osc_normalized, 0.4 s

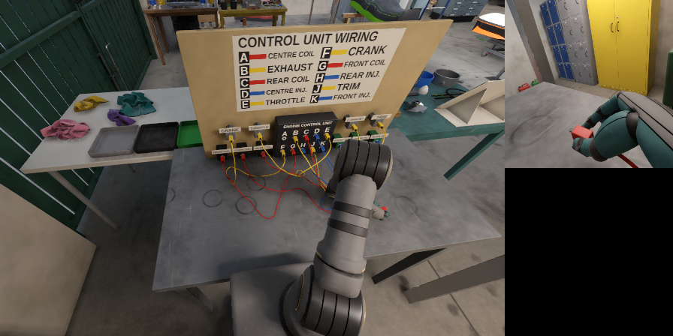R 324 -375 41, 28 -77 -58, -94 -34 0, 4, tips 13 28 104, 13 52 105, 5 37 55. Base. Head -8 49. Camera 17 147 707, 65 -9 -75, -14 -99 0

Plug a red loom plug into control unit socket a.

[0.180, 0.223, 0.513, -0.011, -0.002, 0.214, 1.00, 0.009, 0.017, -0.009, 0.001, -0.023, -0.013, 0.000, 0.007, -0.009, 0.000, 0.000, 0.000, 0.000, 0.000]
